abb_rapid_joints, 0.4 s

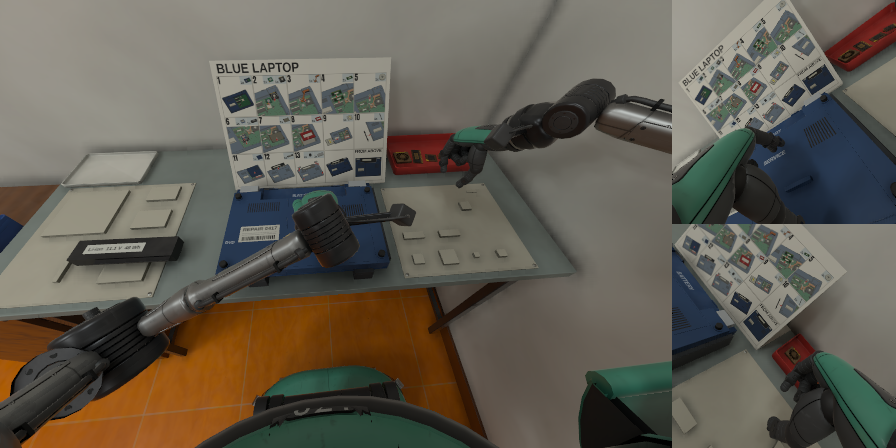R joints 105 82 -103 114 78 -48 18, 506 -307 104, 1 1 -100, 94 33 1, 21, tips 14 22 124, 15 72 125, 7 44 74, -10 40 66, -22 39 59. L joints 43 16 -63 124 -2 -108 68, 413 -24 60, 12 -1 -99, -99 -9 -12, 96, tips 15 12 123, 24 -106 124, 6 -106 125, -10 -40 66, -21 -39 60. Torso joints 235. Base. Head -6 46. Camera 137 -8 453, 59 -7 -80, -10 -100 1
T_ROB_R: MoveAbsJ [105.3,81.9,-103.2,114.3,78.1,-48.0,17.6], vmax, fine, tool0;
T_ROB_R: g_MoveTo 21.2;
T_ROB_R: Set_thumb [14.5,21.5,124.3];
T_ROB_R: Set_index [15.1,71.9,125.1];
T_ROB_R: Set_middle [6.6,43.5,73.9];
T_ROB_R: Set_ring [-9.8,40.5,65.8];
T_ROB_R: Set_little [-21.7,39.2,59.0];
T_ROB_L: MoveAbsJ [42.5,15.9,-63.0,123.8,-2.0,-107.9,68.1], vmax, fine, tool0;
T_ROB_L: g_MoveTo 96.0;
T_ROB_L: Set_thumb [15.1,12.3,123.0];
T_ROB_L: Set_index [23.5,-105.7,124.3];
T_ROB_L: Set_middle [6.0,-106.5,125.1];
T_ROB_L: Set_ring [-9.9,-40.2,65.8];
T_ROB_L: Set_little [-21.4,-39.1,60.0];
Set_torso [235.5];
Set_base [0.0,0.0,0.0];
Set_head [-5.7,45.7];

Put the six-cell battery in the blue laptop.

T_ROB_R: MoveAbsJ [105.3,81.9,-103.2,114.4,78.0,-48.0,17.6], vmax, fine, tool0;
T_ROB_R: g_MoveTo 21.5;
T_ROB_R: Set_thumb [14.7,22.3,123.9];
T_ROB_R: Set_index [15.0,71.9,125.9];
T_ROB_R: Set_middle [5.7,43.9,74.6];
T_ROB_R: Set_ring [-9.9,39.9,65.3];
T_ROB_R: Set_little [-21.4,39.2,58.6];
T_ROB_L: MoveAbsJ [40.1,26.5,-52.6,132.0,8.6,-107.0,62.8], vmax, fine, tool0;
T_ROB_L: g_MoveTo 68.6;
T_ROB_L: Set_thumb [15.2,-5.9,124.2];
T_ROB_L: Set_index [23.4,-88.4,125.1];
T_ROB_L: Set_middle [6.0,-91.2,125.0];
T_ROB_L: Set_ring [-10.0,-40.4,65.8];
T_ROB_L: Set_little [-21.1,-39.1,60.0];
Set_base [0.0,0.1,0.0];
